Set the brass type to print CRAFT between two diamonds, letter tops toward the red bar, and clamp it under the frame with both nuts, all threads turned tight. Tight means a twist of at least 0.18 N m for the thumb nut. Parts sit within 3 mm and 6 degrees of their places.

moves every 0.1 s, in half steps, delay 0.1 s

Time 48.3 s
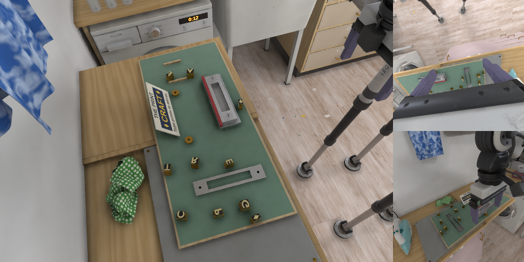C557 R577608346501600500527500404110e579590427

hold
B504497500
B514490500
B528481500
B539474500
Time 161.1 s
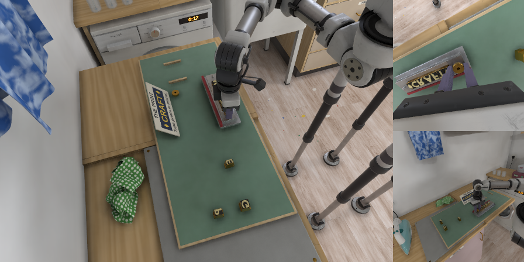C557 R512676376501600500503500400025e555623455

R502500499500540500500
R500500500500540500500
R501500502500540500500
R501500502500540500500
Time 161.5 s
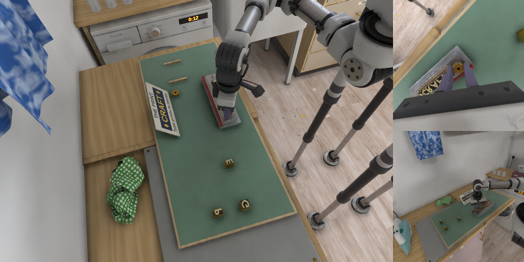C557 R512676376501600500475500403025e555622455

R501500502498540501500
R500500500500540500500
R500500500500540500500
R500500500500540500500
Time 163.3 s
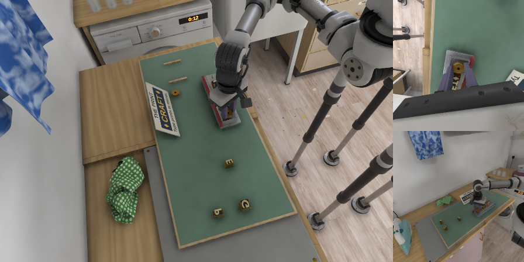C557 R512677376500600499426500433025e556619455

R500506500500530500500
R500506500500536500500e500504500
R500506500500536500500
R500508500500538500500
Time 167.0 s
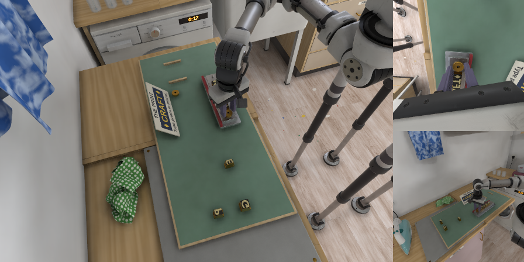C557 R512675376500600499422500438026e556618455

R500500500500388500500
R500500500500390500495
R500500500500390500500
R502500499500388500495
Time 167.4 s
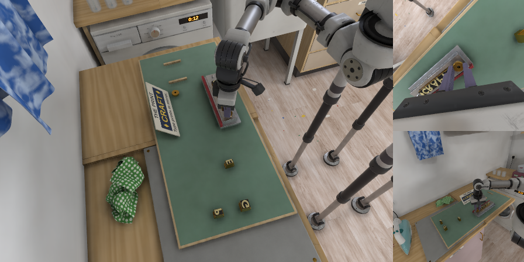C557 R512675376501600499489499401021e555622455

R503500501500388500500
R503500501502388499495
R500500500502396499500
R499504498500432500500
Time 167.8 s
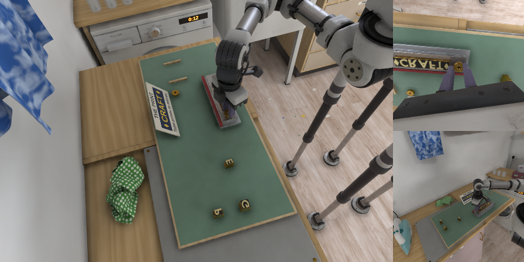C557 R512675376501600501563500422017e555626455

R500506500500474500495
R501506502500496500500
R500504500500500500495
R500506500
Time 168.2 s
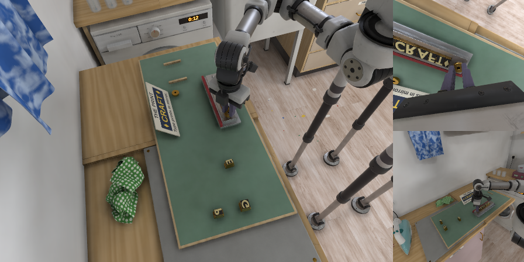C557 R512675376501600501578500437016e554627455

R500506500500500500504
hold
hold
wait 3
R498506501500512500500e501508502
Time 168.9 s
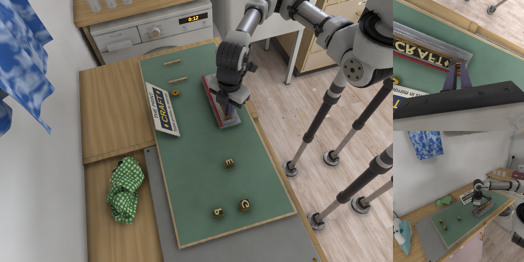C557 R512675376501600501578500437010e554627455

R498508501500530500500
R498508501500564500500
R498506501500594500500
R498506501500612500500
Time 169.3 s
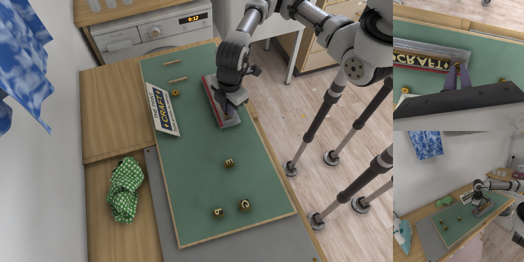C557 R512675376501600500556500417010e554627455

R497506499500616500500
R497508499500616500500
R497508499500616500500
R497508499500616500500
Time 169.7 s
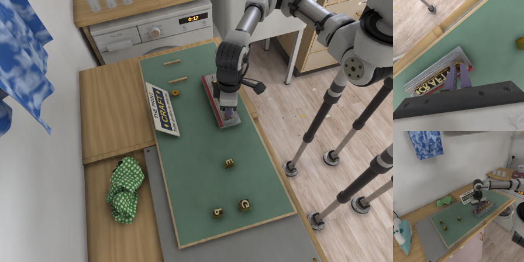C557 R512675376501600500479500402009e555624455

R496508499500616500500e503492501
R497508499500616500500
R498508501500616500500
R498508501500616500500
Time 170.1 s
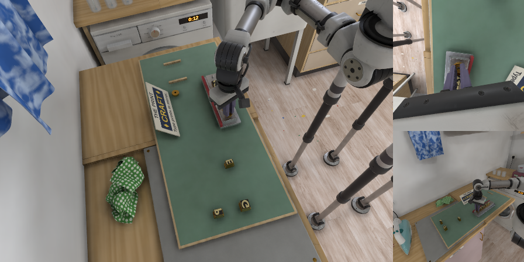C557 R512675376501600499415500448009e555621455

R498508501500616500500
R498508501500616500500e502486499
R500508500500616500500
R500508500500616500500
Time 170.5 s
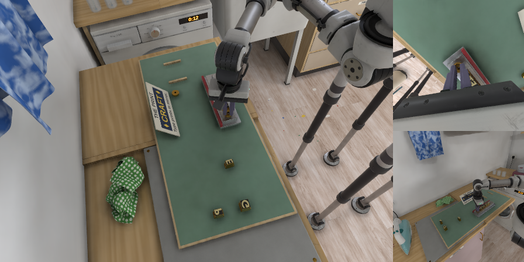C557 R511676376500600499403500526009e556617455

R500508500500614500500
R500508500500614500500
R500508500500616500500
R500508500500616500500e501484497
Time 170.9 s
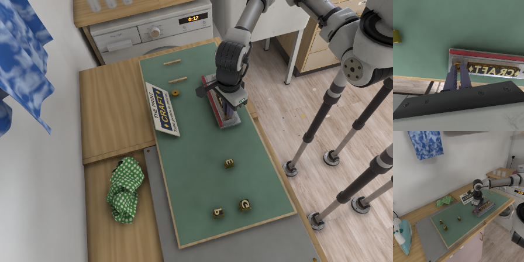C557 R511676376499600500452500587009e556612454

R500506500500616500500
R500506500500616500500
R500506500500616500500
R500506500500616500500
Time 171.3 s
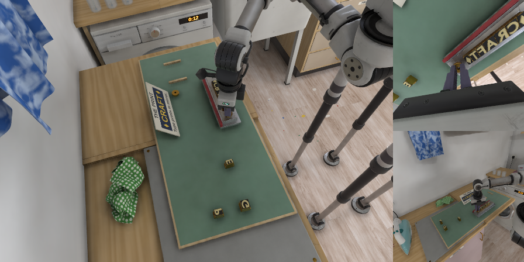C557 R511676376499600501530500595009e557608454

R500508500500616500500
R500508500500616500500
R500508500500614500500e504476492
R500508500500614500500
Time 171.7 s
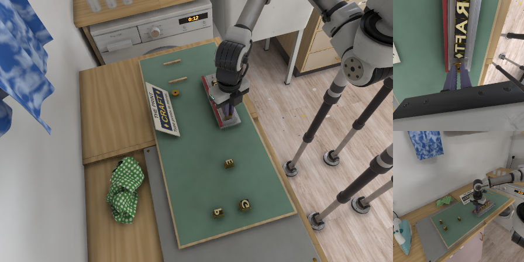C557 R512676377499600501590500544009e558601452

R500506500500608500500
R500506500500572500500
R500506500500530500500
hold
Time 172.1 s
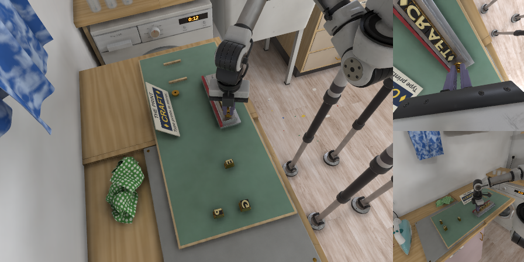C557 R512676377500600501599500485010e559596450

hold
R497500499
R497496499500494500500
R497496499500456500500
R499498498500412500500
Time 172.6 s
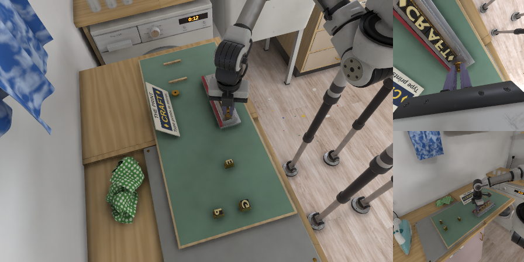C557 R512675376500600501599500486009e559595450

R500500500500388500500
R500502500500384500500e494540513
R501500502500384500500
R500500500500384500500
